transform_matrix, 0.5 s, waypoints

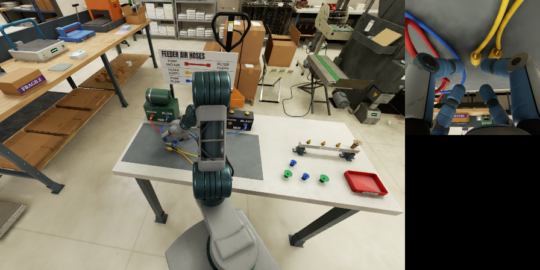R 623 9 51, 41 40 -82, -8 91 41, 39, tips 0 -29 157, 30 0 158, 0 29 157, -29 0 158. Base. Head -27 46. Camera 11 127 707, 62 -31 -72, -45 -89 0
matrix: -0.908 -0.081 0.411 0.623 0.101 0.911 0.401 0.009 -0.407 0.405 -0.819 0.051; gripper: 0.039; thumb: 0.000 -0.029 0.157; index: 0.030 0.000 0.158; middle: 0.000 0.029 0.157; ring: -0.029 0.000 0.158
base: 0.000 0.000 0.000
head: -0.468 0.806

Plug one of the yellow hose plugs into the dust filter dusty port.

matrix: -0.905 -0.079 0.417 0.621 0.106 0.909 0.403 0.010 -0.411 0.409 -0.815 0.037; gripper: 0.040; thumb: 0.000 -0.029 0.158; index: 0.030 0.000 0.157; ring: -0.029 0.000 0.157
base: 0.000 0.000 -0.001
